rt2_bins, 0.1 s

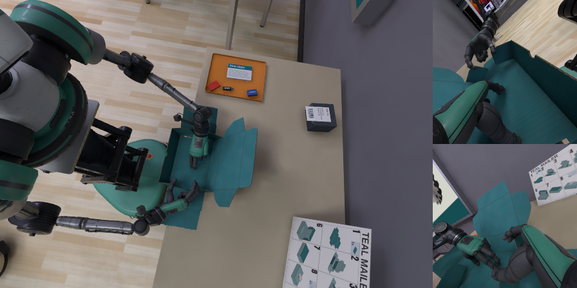R 433 -86 873, 5 94 -34, 99 0 15, 68, tips 17 7 124, 24 89 126, 7 93 126, -10 40 66, -22 38 60. L 449 60 795, 1 -3 -100, 1 100 -3, 96, tips 15 11 122, 24 -106 124, 6 -107 125, -10 -40 66, -21 -39 60. Base. Camera 538 -208 1756, -1 33 -94, 98 17 5

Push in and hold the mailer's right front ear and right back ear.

0 128 128 126 128 128 128 114 128 128 128 128 126 128 128 125 128 128 128 128 128 128 128 128 128 128 128 128 128 23 128 128 128 128 128 128 128 128 128 128 128 128 128 128 128 128 128 128
